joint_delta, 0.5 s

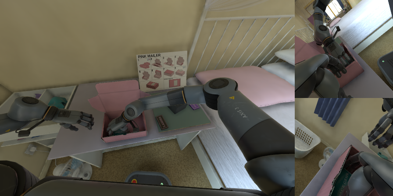R joints 82 23 -101 86 -65 27 136, 359 181 787, -1 2 -100, -22 97 2, 80, tips 17 -1 124, 28 95 125, 6 95 125, -17 94 121. L joints 80 122 -122 116 -30 52 67, 339 352 879, 2 -10 -99, -21 97 -11, 57, tips 17 -10 124, 27 -83 125, 6 -84 125, -16 -83 121. Torso joints 611. Base. Head 3 48. Camera 129 4 1364, 67 3 -74, 5 -100 0

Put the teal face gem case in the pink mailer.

R494496498494499497495485t501519501i500489501m500494500r500498500 L500500500500500500500501t500500500i500500500m500500500r500500500 B500500500 E501500
